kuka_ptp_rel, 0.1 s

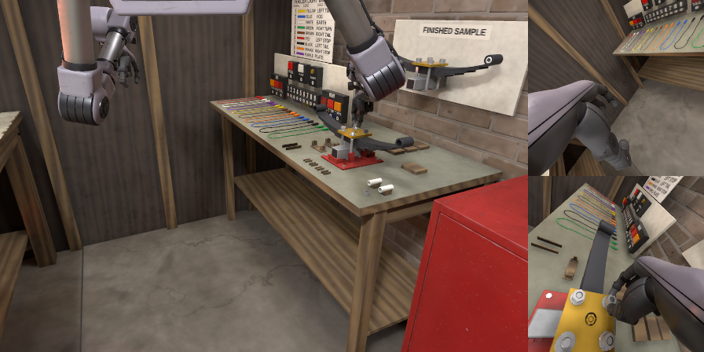R joints 2 35 86 38 -53 -4, 489 -491 991, -1 1 -100, 100 2 -1, 3, tips 14 33 124, 21 59 125, 5 44 63, -12 43 55, -28 40 51. L joints 1 10 129 8 -92 6, 441 299 1143, 0 0 -100, -100 1 0, 38, tips 15 -10 115, 24 -82 117, 5 -43 74, -11 -40 66, -27 -38 59. Torso joints 758. Base. Camera -771 -140 1353, 91 -1 -41, -1 -100 -1

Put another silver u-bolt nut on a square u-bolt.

R: PTP_REL {A1 0.81, A2 -3.31, A3 -0.40, A4 -10.94, A5 -3.29, A6 13.23}
R: GRIP(0.0)
L: PTP_REL {A1 -0.01, A2 0.05, A3 0.00, A4 0.03, A5 0.01, A6 0.03}
L: GRIP(37.6)
